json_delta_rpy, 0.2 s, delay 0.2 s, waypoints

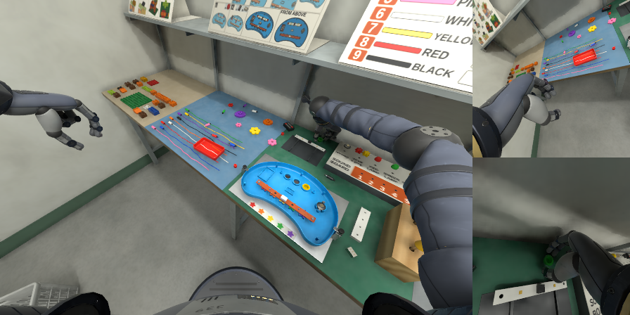R 697 -394 20, 0 0 -100, 33 -95 0, 33, tips 15 23 125, 23 71 125, 6 71 125, -10 40 66, -21 39 59. L 421 361 269, 0 0 -100, -97 25 0, 31, tips 15 -23 125, 24 -69 126, 6 -70 126, -10 -41 65, -22 -39 59. Base. Head 0 49. Camera 128 0 531, 66 0 -75, 0 -100 0

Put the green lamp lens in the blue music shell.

{"right": {"position": {"x": -0.9, "y": 0.1, "z": -2.1}, "rotation": {"roll": 0.3, "pitch": 0.3, "yaw": 0.5}, "grip": 0.33, "thumb": {"thumb_x": 0.1, "thumb_y": 3.4, "thumb_z": 0.0}, "index": {"index_x": 0.0, "index_y": -2.0, "index_z": 0.0}, "middle": {"middle_x": 0.0, "middle_y": -2.5, "middle_z": 0.0}, "ring": {"ring_x": 0.0, "ring_y": -0.1, "ring_z": -0.1}, "little": {"little_x": 0.2, "little_y": 0.0, "little_z": -0.3}}, "left": {"position": {"x": -0.1, "y": -0.1, "z": 0.0}, "rotation": {"roll": -0.1, "pitch": -0.3, "yaw": 0.3}, "thumb": {"thumb_x": 0.5, "thumb_y": -0.7, "thumb_z": 0.0}, "middle": {"middle_x": 0.0, "middle_y": 0.2, "middle_z": -0.1}, "ring": {"ring_x": 0.0, "ring_y": 0.0, "ring_z": -0.7}, "little": {"little_x": 0.4, "little_y": 0.0, "little_z": -1.1}}, "head": {"pan": 0.1, "tilt": -0.2}}
